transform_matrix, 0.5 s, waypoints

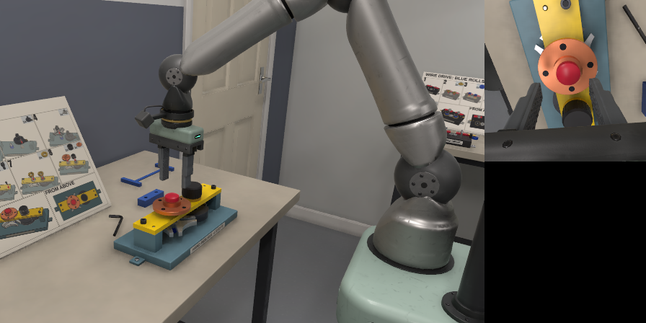R 528 109 1010, 1 0 -100, 99 -13 1, 52. Camera 52 833 1360, 38 -86 -33, -90 -43 8
matrix: 0.126 0.992 0.006 0.528 0.992 -0.126 -0.001 0.109 -0.001 0.006 -1.000 1.010; gripper: 0.052

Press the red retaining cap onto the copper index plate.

matrix: 0.476 0.879 0.000 0.517 0.879 -0.476 0.000 0.100 0.000 0.000 -1.000 1.034; gripper: 0.056
